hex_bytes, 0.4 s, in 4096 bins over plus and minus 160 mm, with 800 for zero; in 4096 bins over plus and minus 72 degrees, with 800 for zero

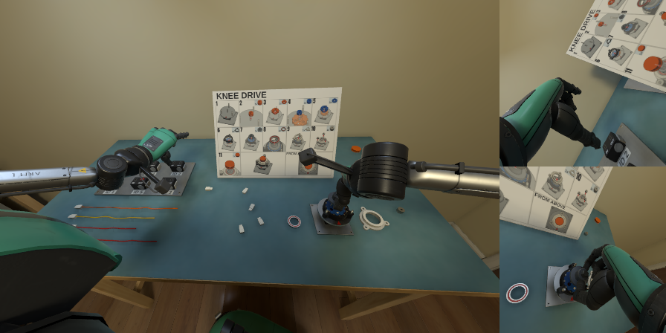R 211 360 256, 0 100 -1, 52 1 86, 10, tips 18 29 107, 18 63 108, 6 45 63, -10 43 56, -22 41 51. L -254 318 450, -7 70 71, -51 59 -63, 69, tips 15 12 123, 15 -101 125, 7 -43 75, -10 -40 66, -21 -39 60. Base. Head 22 36. Camera 451, -3 68 74, 100 5 0

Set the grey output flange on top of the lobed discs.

7AB7FE87C800800800FFF800800800800800800800800800800800800800800800800800800800800800465800800800800800800800800800800800800800800800800800800800800
